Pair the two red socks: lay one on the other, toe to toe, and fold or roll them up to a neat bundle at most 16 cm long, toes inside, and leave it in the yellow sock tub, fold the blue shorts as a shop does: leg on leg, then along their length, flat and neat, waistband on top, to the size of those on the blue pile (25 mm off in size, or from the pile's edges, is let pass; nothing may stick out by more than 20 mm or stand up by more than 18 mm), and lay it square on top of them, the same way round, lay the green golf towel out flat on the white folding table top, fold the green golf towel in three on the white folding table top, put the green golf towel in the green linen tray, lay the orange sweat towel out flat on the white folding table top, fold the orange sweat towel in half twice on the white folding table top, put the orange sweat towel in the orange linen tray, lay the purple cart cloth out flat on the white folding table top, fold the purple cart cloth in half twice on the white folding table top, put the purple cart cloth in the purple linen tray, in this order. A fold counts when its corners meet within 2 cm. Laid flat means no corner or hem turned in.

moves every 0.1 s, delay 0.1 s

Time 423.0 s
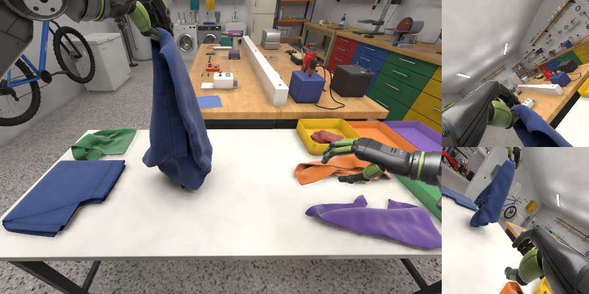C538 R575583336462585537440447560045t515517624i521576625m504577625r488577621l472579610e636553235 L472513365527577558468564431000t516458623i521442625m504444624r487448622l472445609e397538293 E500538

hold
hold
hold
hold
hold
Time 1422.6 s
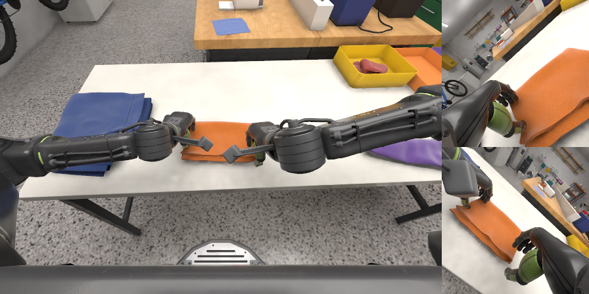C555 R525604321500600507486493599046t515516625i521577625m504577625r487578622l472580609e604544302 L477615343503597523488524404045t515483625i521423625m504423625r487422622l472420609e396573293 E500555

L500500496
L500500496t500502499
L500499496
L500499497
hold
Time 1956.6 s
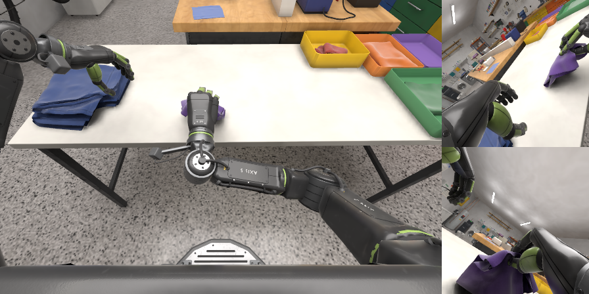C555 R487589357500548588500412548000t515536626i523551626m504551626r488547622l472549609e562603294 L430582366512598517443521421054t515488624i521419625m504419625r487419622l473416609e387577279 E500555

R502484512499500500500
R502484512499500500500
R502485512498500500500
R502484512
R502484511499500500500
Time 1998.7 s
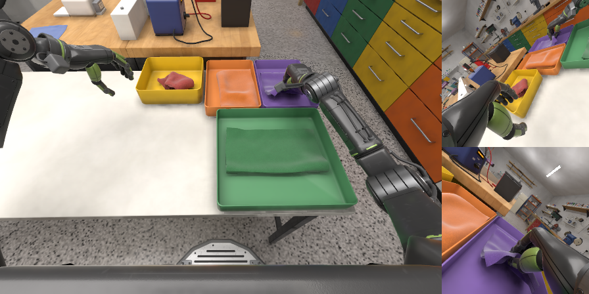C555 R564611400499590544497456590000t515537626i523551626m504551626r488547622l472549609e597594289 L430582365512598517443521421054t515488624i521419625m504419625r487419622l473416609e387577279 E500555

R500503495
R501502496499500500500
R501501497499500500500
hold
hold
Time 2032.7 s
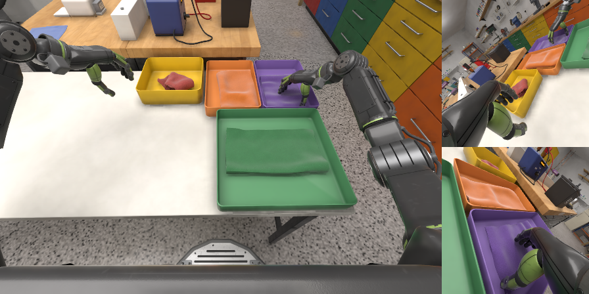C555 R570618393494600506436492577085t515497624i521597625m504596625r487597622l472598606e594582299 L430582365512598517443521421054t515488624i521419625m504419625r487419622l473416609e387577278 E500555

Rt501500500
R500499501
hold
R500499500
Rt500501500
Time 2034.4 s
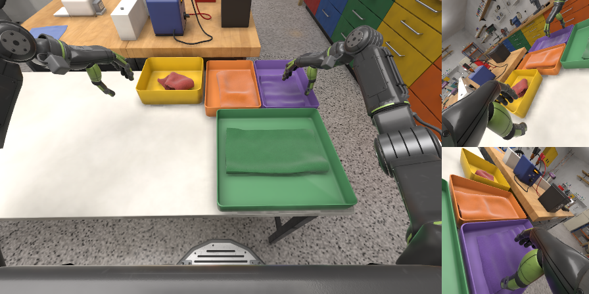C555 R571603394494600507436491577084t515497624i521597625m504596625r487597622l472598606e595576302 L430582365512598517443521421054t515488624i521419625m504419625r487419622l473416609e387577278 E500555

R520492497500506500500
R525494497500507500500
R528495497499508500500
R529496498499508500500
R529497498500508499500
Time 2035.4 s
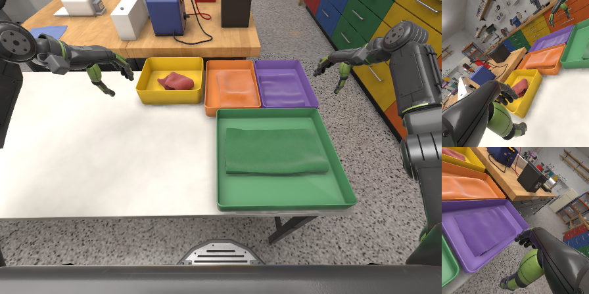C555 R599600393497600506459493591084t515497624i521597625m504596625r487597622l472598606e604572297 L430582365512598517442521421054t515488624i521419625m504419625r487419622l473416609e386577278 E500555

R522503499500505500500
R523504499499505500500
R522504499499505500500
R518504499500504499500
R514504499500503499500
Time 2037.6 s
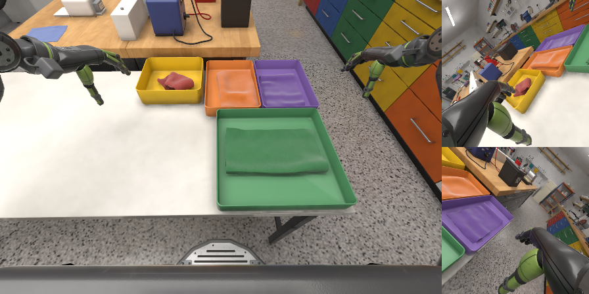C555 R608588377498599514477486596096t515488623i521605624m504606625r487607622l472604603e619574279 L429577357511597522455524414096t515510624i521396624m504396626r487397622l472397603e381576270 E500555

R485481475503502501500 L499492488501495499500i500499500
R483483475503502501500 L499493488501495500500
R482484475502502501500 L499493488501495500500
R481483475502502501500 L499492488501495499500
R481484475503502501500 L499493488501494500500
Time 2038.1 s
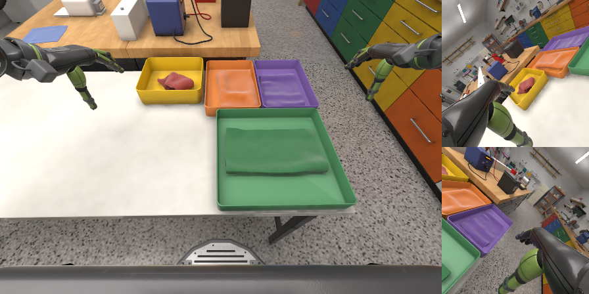C555 R599578364497598520481480596096t515488623i521605625m504606625r487607622l472604602e626573269 L429573351510596525464527411096t515513623i521394624m504394625r487393622l472396602e378573265 E500555

R482485475503502501500 L499493488501494500500
R482486474503501501500 L499492488501495499500
R482487474503501501500 L499492489501495499500
R482488473502501501500 L499492488501494500500
R482488473502501501500 L500492488501494500500
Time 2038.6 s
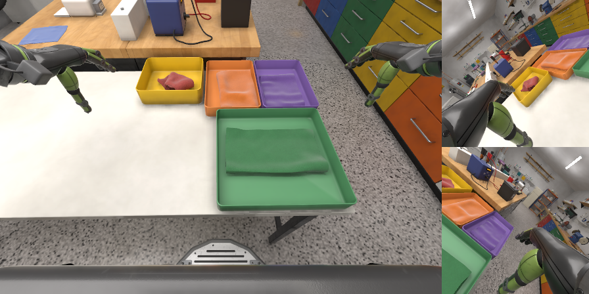C555 R589571351497596526485473595096t515488623i521605625m504606625r487607622l472604602e630569260 L428569345508596528474529408096t515513623i521394624m504394625r487393622l472396602e375570261 E500555

R483490476502501500500 L499492489501495500500
R486493480502501500500 L499494491501496500500
R490495485 L500496493501497500500
R493496490 L500496496500498500500
R497497495500500501500 L500498498500499500500
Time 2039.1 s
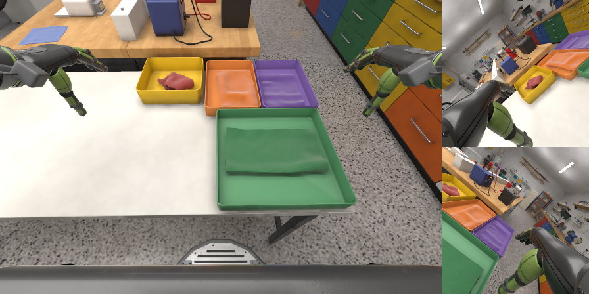C555 R581566340497595530487469594096t515488623i521605625m504606625r487607622l472604602e633565255 L428566340506595530482531407096t515513623i521394624m504394625r487393622l472396602e373568258 E500555

R499499499
R500500500500500500500
R500499500
hold
hold
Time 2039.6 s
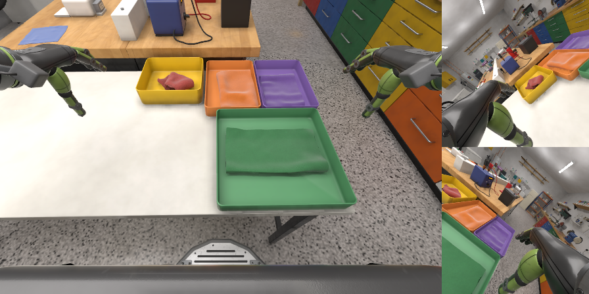C555 R580566339496595531488469594096t515488623i521605625m504606625r487607622l472604602e633565254 L428566340505595530483531406096t515513623i521394624m504394625r487393622l472396602e373567258 E500555

hold
hold
hold
hold
hold
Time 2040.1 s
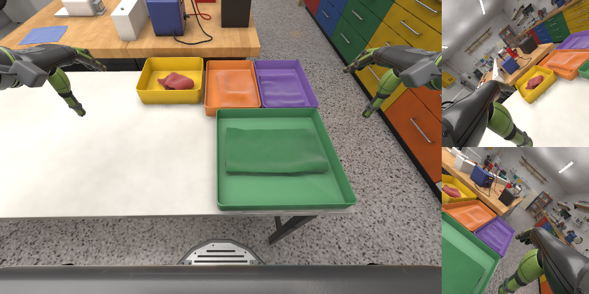C555 R580566339496595530487469594096t515488623i521605625m504606625r487607622l472604602e633565255 L428566340505595530483531406096t515513623i521394624m504394625r487393622l472396602e373567258 E500555

hold
hold
hold
hold
hold
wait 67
done
